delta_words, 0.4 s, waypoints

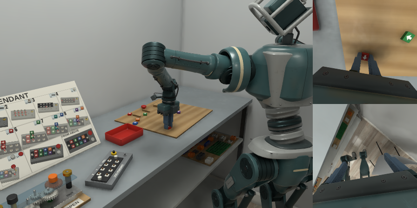R 662 344 1420, 0 100 0, 98 0 18, 110. L 59 525 1196, 0 100 0, 71 0 71, 21. Base. Camera 549, 0 33 95, 100 0 0

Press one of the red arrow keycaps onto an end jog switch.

L up 9 close 20 B500500500
